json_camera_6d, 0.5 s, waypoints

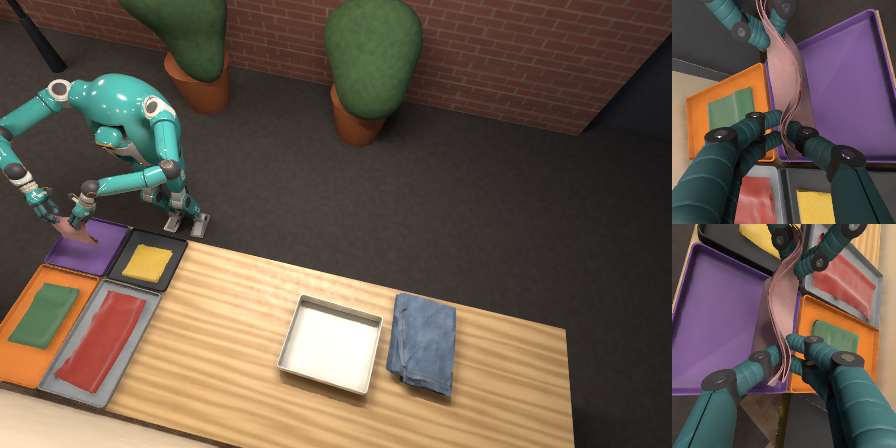R -1223 -22 1606, 34 82 47, 4 48 -88, 0, tips 0 -9 147, 12 9 148, -12 7 147. L -1118 4 1603, -59 61 53, 34 -41 85, 0, tips 0 9 147, 12 -8 148, -12 -8 148. Base. Camera 2483, 5 -48 -87
{"right": {"position": [-1.223, -0.022, 1.606], "rotation": [0.939, -0.318, -0.128, 0.044, 0.481, -0.875], "gripper": 0.000, "thumb": [0.000, -0.009, 0.147], "index": [0.012, 0.009, 0.148], "middle": [-0.012, 0.007, 0.147]}, "left": {"position": [-1.118, 0.004, 1.603], "rotation": [-0.736, -0.677, -0.029, 0.340, -0.406, 0.848], "gripper": 0.000, "thumb": [0.000, 0.009, 0.147], "index": [0.012, -0.008, 0.148], "middle": [-0.012, -0.008, 0.148]}, "base": [0.000, 0.000, 0.000]}

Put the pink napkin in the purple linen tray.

{"right": {"position": [-1.251, 0.067, 1.594], "rotation": [0.943, -0.318, -0.099, 0.034, 0.387, -0.921], "gripper": 0.000, "thumb": [0.000, 0.021, 0.129], "index": [0.012, -0.016, 0.135], "middle": [-0.012, -0.015, 0.135]}, "left": {"position": [-1.143, 0.090, 1.589], "rotation": [-0.713, -0.701, 0.007, 0.313, -0.309, 0.898], "gripper": 0.001, "thumb": [0.000, -0.008, 0.139], "index": [0.012, 0.005, 0.142], "middle": [-0.012, 0.006, 0.142]}, "base": [0.000, 0.000, 0.000]}
